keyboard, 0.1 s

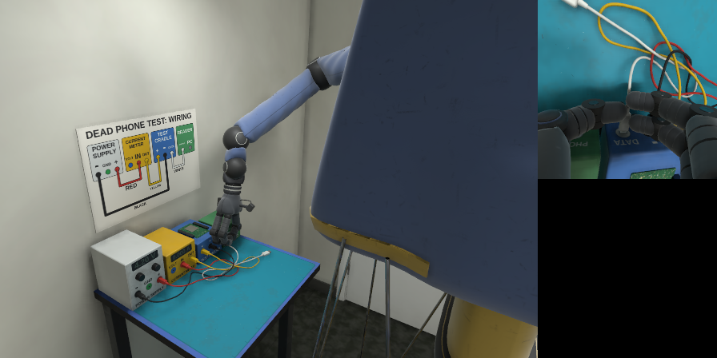R -138 612 984, -11 96 -24, -41 -27 -87, 0, tips 0 -12 159, 15 8 158, -15 13 161. Camera 660, 0 35 94, 100 -1 0

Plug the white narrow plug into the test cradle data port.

-
